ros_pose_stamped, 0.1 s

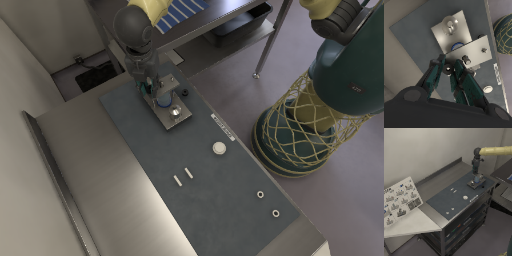R 754 -535 159, 0 0 -100, -54 84 0, 23. Camera 995 -165 755, -34 -26 -90, -64 76 2
pose: {position: {x: 0.7539, y: -0.5351, z: 0.1591}, orientation: {x: -0.281, y: 0.960, z: 0.000, w: 0.003}}
gripper: {position: 0.0235}

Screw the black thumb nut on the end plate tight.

pose: {position: {x: 0.7531, y: -0.5342, z: 0.1595}, orientation: {x: -0.067, y: 0.998, z: -0.001, w: -0.002}}
gripper: {position: 0.0003}
